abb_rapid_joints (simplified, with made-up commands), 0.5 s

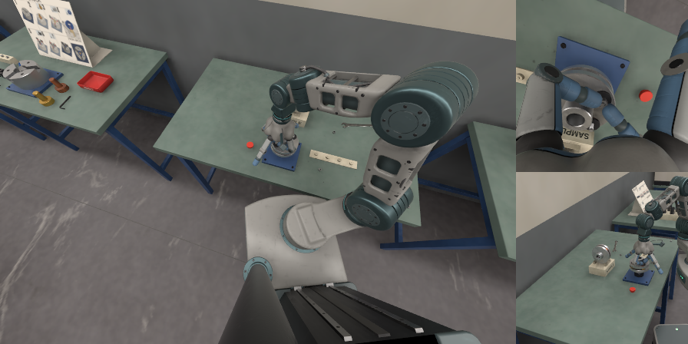R joints 79 -115 15 110 0 55 -5, 383 48 94, 0 0 -100, 75 66 0, 8, tips 0 -13 127, 124 0 138, 0 14 127, -124 0 138. Torso joints 585. Base. Camera -1 158 685, 42 -4 -91, -9 -100 0
MoveAbsJ [78.9,-114.6,15.5,109.6,-0.3,54.8,-5.1], v10, fine, tool0;
g_MoveTo 8.4;
Set_thumb [0.0,-13.4,126.7];
Set_index [123.8,0.0,138.4];
Set_middle [0.0,14.0,127.4];
Set_ring [-123.8,0.0,138.4];
Set_torso [585.5];
Set_base [0.0,0.0,0.0];

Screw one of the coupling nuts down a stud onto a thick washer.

MoveAbsJ [79.7,-115.6,15.4,108.4,0.2,56.3,39.1], v10, fine, tool0;
g_MoveTo 5.5;
Set_thumb [0.0,-13.2,127.7];
Set_index [124.2,0.0,138.4];
Set_middle [0.0,12.0,127.2];
Set_ring [-124.2,0.0,138.4];
Set_base [0.2,0.0,0.0];
